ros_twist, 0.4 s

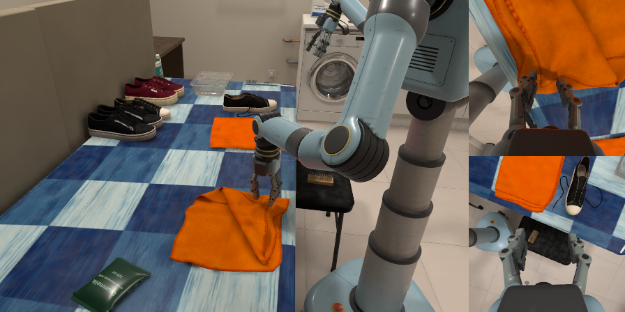R 620 -191 1049, 18 39 -90, 94 -35 3, 75. L 222 393 783, 0 0 -100, 88 47 0, 37. Camera -406 968 1391, 70 -52 -49, -59 -81 1

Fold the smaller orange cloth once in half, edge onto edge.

right_twist: {linear: {x: 0.000, y: 0.000, z: 0.000}, angular: {x: 0.00, y: 0.00, z: 0.00}}
right_gripper: {position: 0.075}
left_twist: {linear: {x: -0.001, y: 0.016, z: -0.033}, angular: {x: 0.00, y: 0.00, z: 0.00}}
left_gripper: {position: 0.037}
